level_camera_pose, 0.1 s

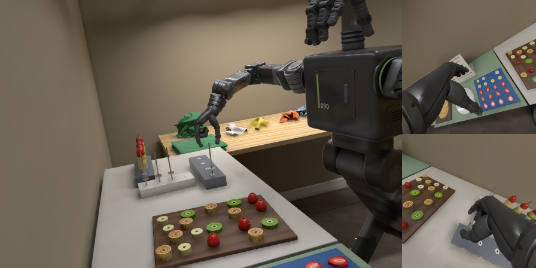R -13 310 1144, 7 93 -37, -95 -4 -30, 30, tips 15 16 124, 15 78 125, 7 44 74, -10 40 66, -22 39 59. L 234 -5 560, 0 100 0, 93 0 36, 96, tips 15 12 123, 21 -106 124, 4 -106 125, -13 -107 122, -28 -104 102. Base. Camera 480, -3 23 97, 99 13 0
R497577536507593463405496470030t500500500i500500500m500500500r500500500l500500500 L558499390500600500593500536096t500500500i500500500m500500500r500500500l500500500 B500500500

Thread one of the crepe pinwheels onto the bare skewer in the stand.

R496574525509593464406497467030l501499500
